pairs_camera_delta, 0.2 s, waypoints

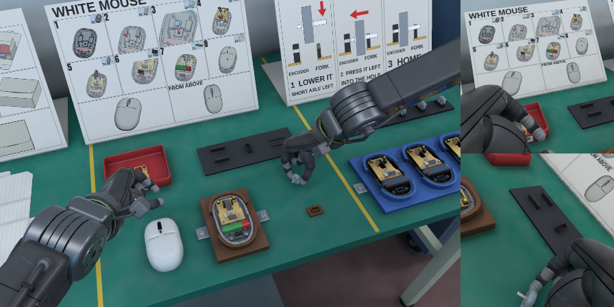R 133 45 725, 3 84 54, -67 -38 63, 11, tips 13 22 104, 13 53 105, 5 38 54, -8 35 48, -18 34 44. L -124 69 597, 51 28 81, 39 77 -51, 5, tips 13 -27 104, 13 -53 106, 5 -36 63, -8 -33 55, -18 -32 50. Camera 596, -3 -67 -74

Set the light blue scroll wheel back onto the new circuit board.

R: position x=+0 y=-2 z=+1 rotation rx=-0.3 ry=-6.0 rz=-6.7 grip=-11 thumb thumb_x=+0 thumb_y=+6 thumb_z=-2 index index_x=+1 index_y=-7 index_z=-2 middle middle_x=+0 middle_y=+0 middle_z=+0 ring ring_x=+0 ring_y=-1 ring_z=+1 little little_x=+1 little_y=-1 little_z=+1 | L: position x=+0 y=+0 z=+0 grip=+1 thumb thumb_x=+0 thumb_y=+0 thumb_z=+0 index index_x=+0 index_y=+0 index_z=+0 middle middle_x=+0 middle_y=+0 middle_z=+0 ring ring_x=+0 ring_y=+0 ring_z=+0 little little_x=+0 little_y=+0 little_z=+0
